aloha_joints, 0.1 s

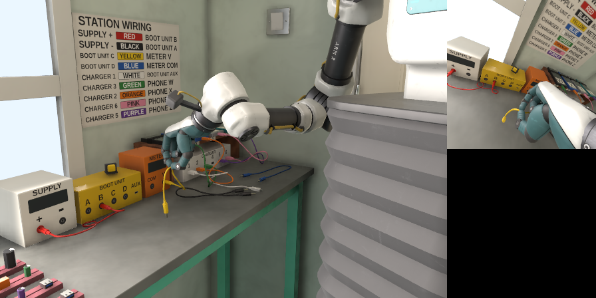R joints -26 30 125 -19 -91 99, 286 -439 126, 21 -11 -97, 14 -98 14, 0, tips 17 38 107, 19 51 108, 6 45 63, -10 43 56, -22 42 51. Torso joints 433. Base. Camera 578 319 361, -48 -85 -23, -87 49 0
[-0.447, 0.522, 2.178, -0.340, -1.586, 1.722, 0.00, 0.017, 0.038, 0.107, 0.019, 0.051, 0.108, 0.006, 0.045, 0.063, -0.010, 0.043, 0.056, -0.022, 0.042, 0.051, 0.433, 0.000, 0.000, 0.000]

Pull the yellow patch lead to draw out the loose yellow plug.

[-0.426, 0.488, 2.168, -0.341, -1.576, 1.765, 0.00, 0.018, 0.044, 0.104, 0.020, 0.046, 0.105, 0.006, 0.044, 0.064, -0.010, 0.043, 0.056, -0.021, 0.041, 0.051, 0.433, 0.000, 0.000, 0.000]
